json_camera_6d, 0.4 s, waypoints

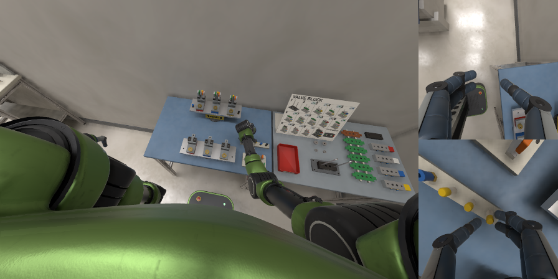R 261 -1 1017, 0 44 90, -87 44 -21, 22, tips 0 -20 146, 12 19 147, -12 19 147. L -521 53 669, -21 28 94, 37 -86 34, 41, tips 0 30 145, 12 -29 146, -12 -29 147. Base. Camera 962, 0 -44 -90
{"right": {"position": [0.261, -0.001, 1.017], "rotation": [0.490, 0.783, -0.383, -0.872, 0.441, -0.212], "gripper": 0.022, "thumb": [0.000, -0.020, 0.146], "index": [0.012, 0.019, 0.147], "middle": [-0.012, 0.019, 0.147]}, "left": {"position": [-0.521, 0.053, 0.669], "rotation": [-0.904, -0.421, -0.074, 0.373, -0.862, 0.343], "gripper": 0.041, "thumb": [0.000, 0.030, 0.145], "index": [0.012, -0.029, 0.146], "middle": [-0.012, -0.029, 0.147]}, "base": [0.000, 0.000, 0.000]}

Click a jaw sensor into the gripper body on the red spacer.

{"right": {"position": [0.264, 0.003, 1.014], "rotation": [0.497, 0.779, -0.382, -0.868, 0.448, -0.216], "gripper": 0.006, "thumb": [0.000, -0.011, 0.146], "index": [0.012, 0.011, 0.147], "middle": [-0.012, 0.010, 0.147]}, "left": {"position": [-0.521, 0.053, 0.669], "rotation": [-0.904, -0.421, -0.074, 0.373, -0.862, 0.343], "gripper": 0.041, "thumb": [0.000, 0.030, 0.145], "index": [0.012, -0.028, 0.146], "middle": [-0.012, -0.029, 0.147]}, "base": [0.000, 0.000, 0.000]}
